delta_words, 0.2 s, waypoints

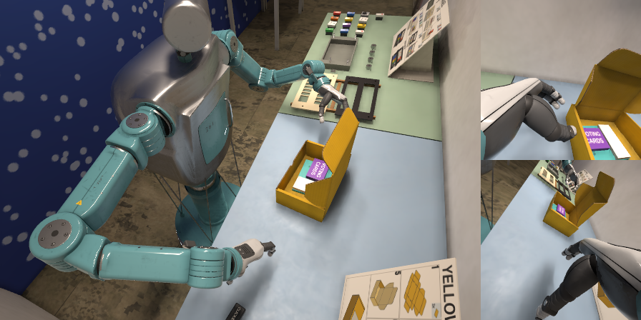R -57 710 258, -4 100 -2, 79 4 61, 96, tips 15 -16 122, 21 109 123, 4 109 124. L 249 675 739, -28 52 -80, -94 0 33, 50, tips 15 -14 124, 21 -79 126, 4 -79 125. Base. Camera 1590, -8 75 65, 99 11 0

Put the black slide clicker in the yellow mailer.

R left 19 down 9 near 40 tipaway 1 ccw 6 tipright 1t500500500i500500500 L right 0 close 1t500500500i500501499m501500500
